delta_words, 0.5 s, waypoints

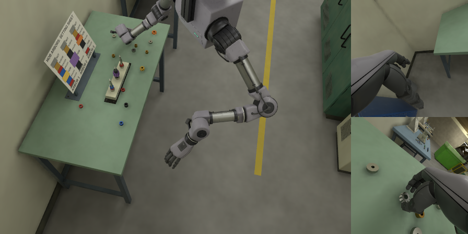R -295 1646 1589, 0 100 0, 28 0 96, 36, tips 15 21 125, 23 72 126, 5 72 126, -11 40 66, -27 38 60. L 52 1372 574, 0 100 0, 85 0 52, 96, tips 15 12 123, 26 -105 124, 5 -106 125, -16 -106 122, -40 -102 103. Base. Camera 1677, 3 87 50, 100 -3 0

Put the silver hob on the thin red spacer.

R down 17 cw 1 close 25t500506500i499488500m500489500r500500500l500500500 L right 0 tipaway 0 B500500500
